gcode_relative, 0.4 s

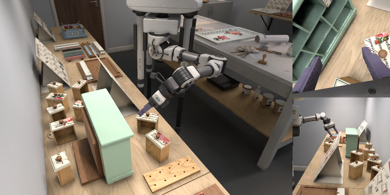R 730 31 193, 13 -67 -73, -96 9 -25, 72. Base. Camera 1406 208 718, -81 -20 -55, -24 97 0

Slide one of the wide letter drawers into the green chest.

G91 G1 X23.5 Y27.6 Z-6.5 A13.4 B2.0 C-9.1 S72.4
